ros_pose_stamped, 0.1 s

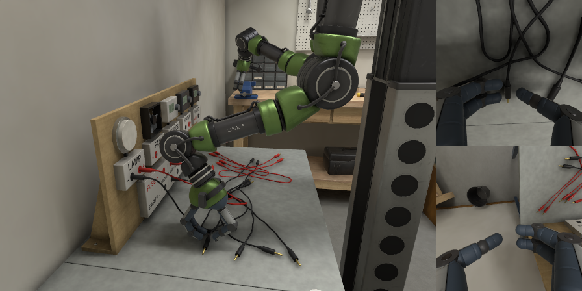R 384 -460 1054, 20 0 -98, 0 100 0, 19, tips 0 -19 129, 12 18 131, -12 18 131. L 362 306 816, 1 7 -100, -99 16 0, 20, tips 0 19 129, 12 -18 131, -12 -18 131. Base. Camera 225 874 1252, 18 -93 -33, -98 -18 -2
right_pose: {position: {x: 0.3836, y: -0.4596, z: 1.0543}, orientation: {x: 0.001, y: 0.995, z: -0.001, w: 0.101}}
right_gripper: {position: 0.0192}
right_thumb: {thumb_x: 0.0000, thumb_y: -0.0186, thumb_z: 0.1292}
right_index: {index_x: 0.0115, index_y: 0.0177, index_z: 0.1308}
right_middle: {middle_x: -0.0115, middle_y: 0.0177, middle_z: 0.1308}
left_pose: {position: {x: 0.3615, y: 0.3057, z: 0.8160}, orientation: {x: -0.646, y: 0.763, z: 0.022, w: 0.024}}
left_gripper: {position: 0.0199}
left_thumb: {thumb_x: 0.0000, thumb_y: 0.0189, thumb_z: 0.1294}
left_index: {index_x: 0.0115, index_y: -0.0182, index_z: 0.1306}
left_middle: {middle_x: -0.0115, middle_y: -0.0180, middle_z: 0.1307}
base: {forward: 0.0000, left: 0.0000, turn_left: 0.000}

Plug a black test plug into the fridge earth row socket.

right_pose: {position: {x: 0.3832, y: -0.4597, z: 1.0543}, orientation: {x: 0.001, y: 0.995, z: 0.000, w: 0.102}}
right_gripper: {position: 0.0196}
right_thumb: {thumb_x: 0.0000, thumb_y: -0.0188, thumb_z: 0.1293}
right_index: {index_x: 0.0115, index_y: 0.0180, index_z: 0.1310}
right_middle: {middle_x: -0.0115, middle_y: 0.0180, middle_z: 0.1310}
left_pose: {position: {x: 0.3610, y: 0.3051, z: 0.7999}, orientation: {x: -0.646, y: 0.763, z: 0.027, w: 0.014}}
left_gripper: {position: 0.0198}
left_thumb: {thumb_x: 0.0000, thumb_y: 0.0190, thumb_z: 0.1290}
left_index: {index_x: 0.0115, index_y: -0.0182, index_z: 0.1307}
left_middle: {middle_x: -0.0115, middle_y: -0.0188, middle_z: 0.1304}
